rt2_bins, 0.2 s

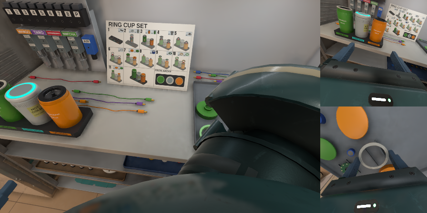R -39 -696 57, 0 0 -100, 25 -97 0, 83. L 433 128 128, 66 -73 -18, -74 -67 0, 105. Base. Head -48 46. Camera 83 -60 479, 47 -52 -72, -74 -67 0

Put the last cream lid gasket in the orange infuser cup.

0 155 152 135 128 128 128 86 128 128 128 128 128 128 11 128 128 128 128 128
